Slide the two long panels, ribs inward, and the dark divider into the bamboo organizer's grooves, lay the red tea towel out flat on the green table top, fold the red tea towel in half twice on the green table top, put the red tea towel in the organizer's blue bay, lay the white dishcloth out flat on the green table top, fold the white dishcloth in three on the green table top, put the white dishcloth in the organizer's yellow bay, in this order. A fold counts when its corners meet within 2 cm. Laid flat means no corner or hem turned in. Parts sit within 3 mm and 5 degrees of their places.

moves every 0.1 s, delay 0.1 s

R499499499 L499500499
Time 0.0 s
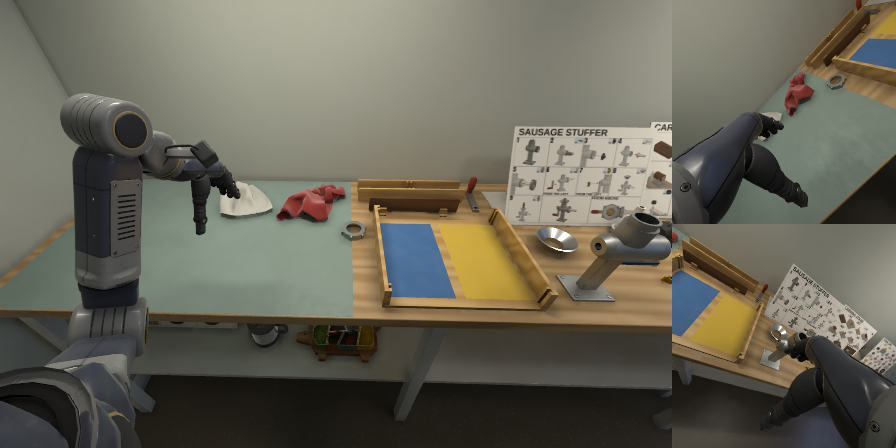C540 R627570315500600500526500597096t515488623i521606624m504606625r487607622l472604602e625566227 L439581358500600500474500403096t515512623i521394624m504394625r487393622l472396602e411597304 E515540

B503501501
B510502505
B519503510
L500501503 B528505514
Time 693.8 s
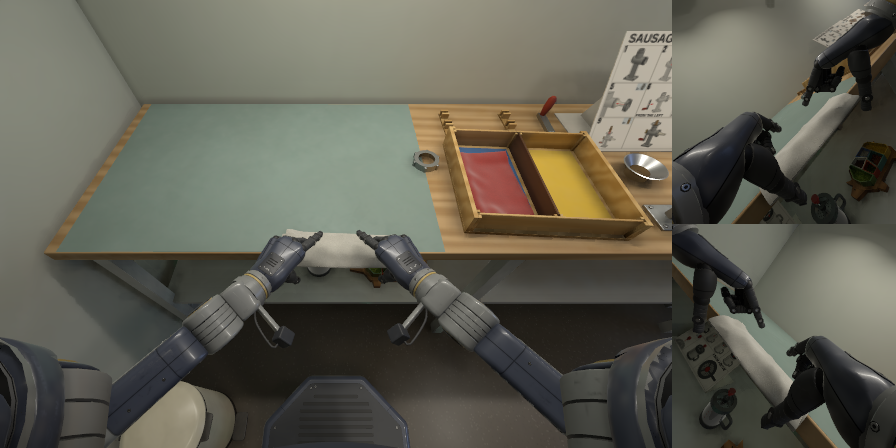C555 R517636324468581549456441568069t515489623i515603624m506544574r490540566l478539559e598608224 L481635322532581549456559432069t514510624i515397624m506456574r490460566l479461560e398610225 E500555

L500503500
hold
L500500499
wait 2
Le495497505
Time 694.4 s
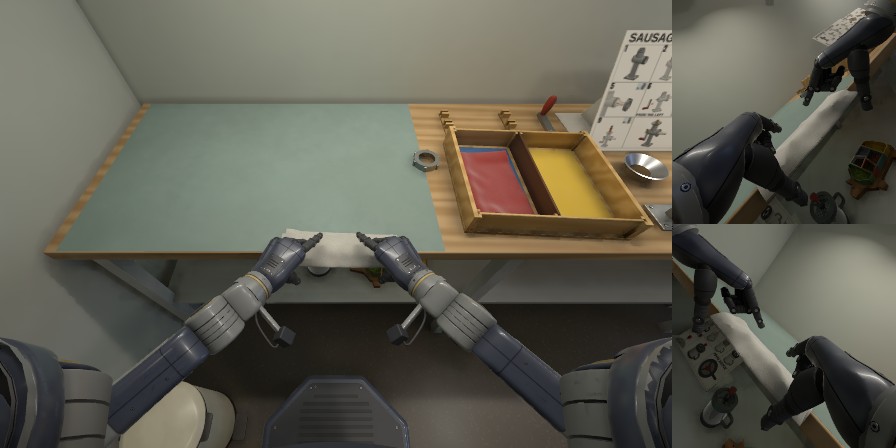C555 R517636324468581549456442568069t515489623i515603625m506544574r490540566l478539559e598608224 L481636323532581549456559432070t515511623i515397625m506456574r490460566l479461560e398610225 E500555

Le490493510
Le487492513
Le487492515
Le486490516
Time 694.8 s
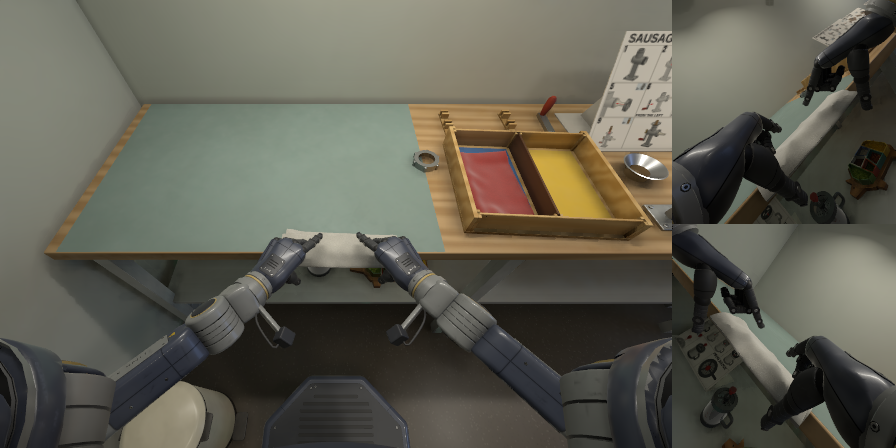C555 R517636324468581549456442568069t515489623i515603625m506544574r490540566l478539559e598608224 L481636323532581549456559432070t515511623i515397625m506456574r490460566l479461560e392607231 E500555

Le486489518
Le486488521
Le486486524
Re504497503 Le489487520
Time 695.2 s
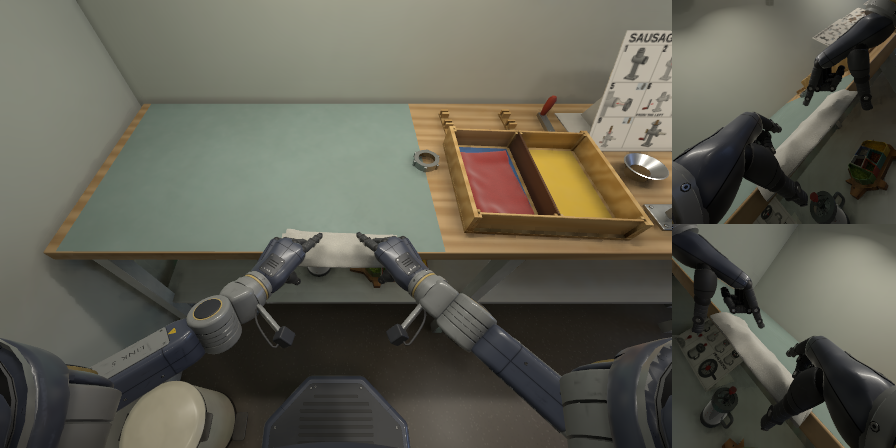C555 R517636324468581549456442568069t515489623i515603625m506544574r490540566l478539559e598608224 L481636323532581549455559432070t515511623i515397625m506456574r490460566l479461560e386601240 E500555

R500500499e508495507
Re510493510
Re511492511
Re511492512
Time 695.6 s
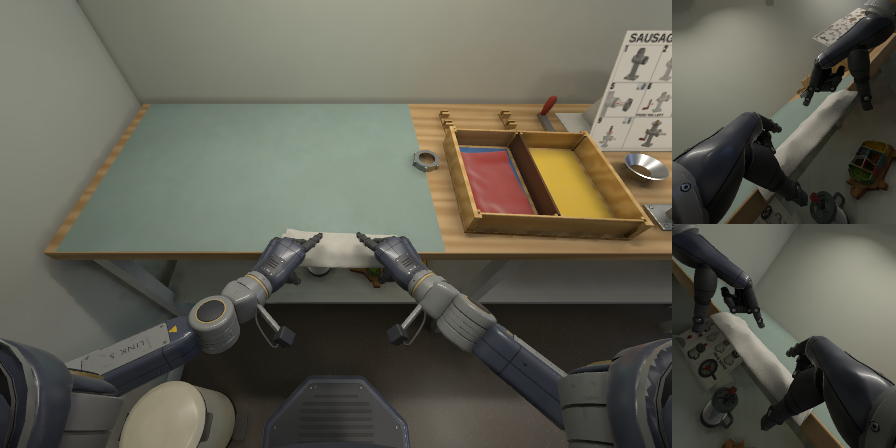C555 R517636324468581549456442568069t515489623i515603625m506544574r490540566l478539559e602605228 L481636323532581549456559432070t515511623i515397625m506456574r490460566l479461560e385599242 E500555

Re512492514
Re513490516
Re513488518
Re513485521
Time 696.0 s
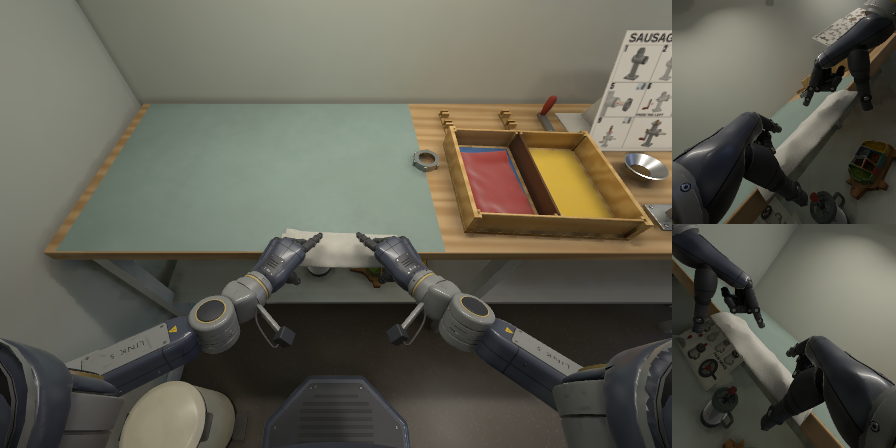C555 R517636324468581549456442568069t515489623i515603625m506544574r490540566l478539559e608600235 L481636323532581549456559432070t515511623i515397625m506456574r490460566l479461560e385599242 E500555

Re514483525
R500500499501500500500e512483526
R500501499502501501500e506492514 L500501500501499499500e501502498
R501502500502502502500 L499502501503498498500
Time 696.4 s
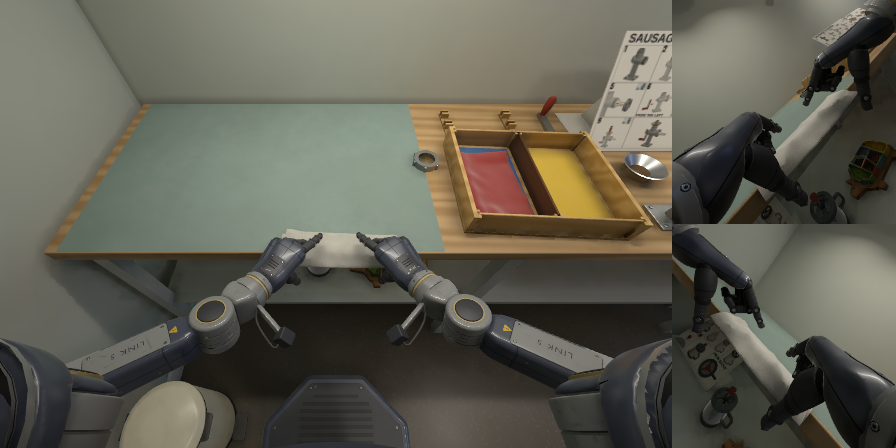C555 R517637324468581550456441567069t515489623i515603625m506544574r490540566l478539559e612594244 L481636323532581550456559432070t515511623i515397625m506456574r490460566l479461560e385600242 E500555

R503504501504504503500e492513483 L497504501505497497500e511512480
R503506501506505503500 L497505502506496497500
R503507502507505503500e488515483 L497508502506495497500e509509489
R503506503506504504500e494507497 L497507502506495497500e491493523
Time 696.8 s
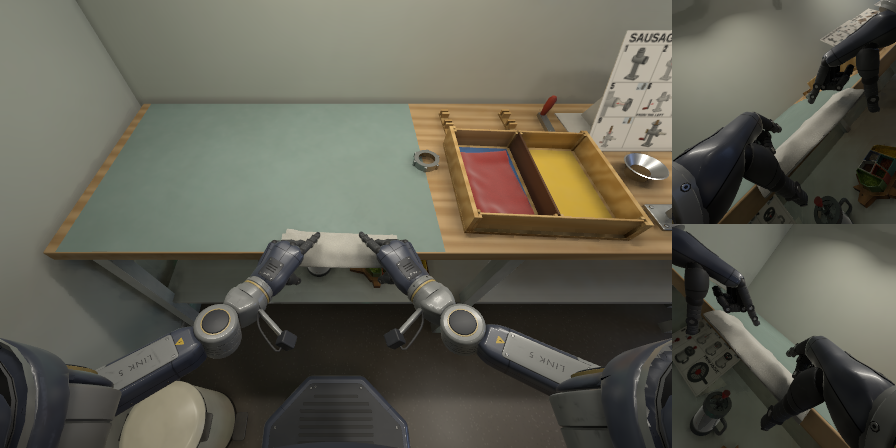C555 R518638325468575557463434566069t515489623i515603625m506544574r490540566l478539559e608600237 L480638324532575557462566435070t515511623i515397625m506456574r490460566l479461560e390605234 E500555

R501505505504503503500e498503506 L498504505505497497500e488489532
R500503508503502501500 L499502508503498498500
R500501509 L499501509e502501508
R501499508 L500499509
